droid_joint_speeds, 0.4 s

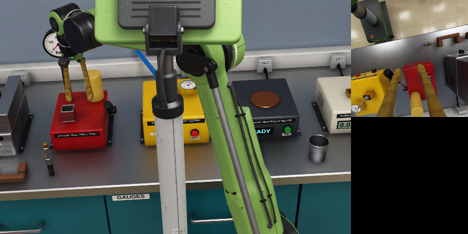R joints -41 21 103 -1 89 41, 599 481 261, 0 0 -100, 0 100 0, 46. Torso joints 218. Camera -848 206 1211, 81 -1 -59, -4 -100 -4

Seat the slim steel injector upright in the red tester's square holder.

[-0.29, 0.15, 0.05, 0.00, 0.00, 0.29, 0.49, 0.000]
